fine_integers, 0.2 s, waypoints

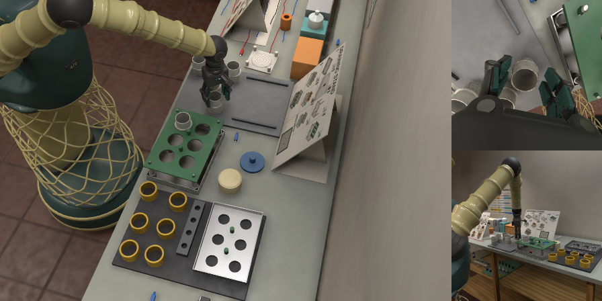R 673 222 95, 0 0 -100, -51 -86 0, 65. Camera 1346 -692 1354, -33 48 -82, 83 56 -1
67308,22235,9452,-30250,8388,47,6496

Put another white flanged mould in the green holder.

67383,22134,8787,-30325,8173,47,6495
